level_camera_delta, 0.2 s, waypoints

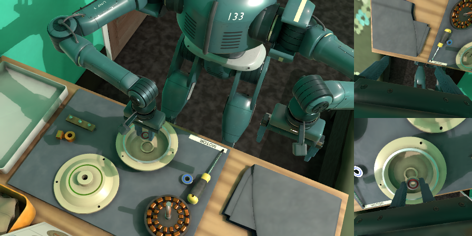R -57 1014 608, 0 100 0, -91 0 42, 30. L 290 809 459, 0 100 0, -91 0 42, 110. Base. Camera 1104, 3 83 55, 100 -4 0

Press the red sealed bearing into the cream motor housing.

R507508494500499499470 L500500500 B500501500
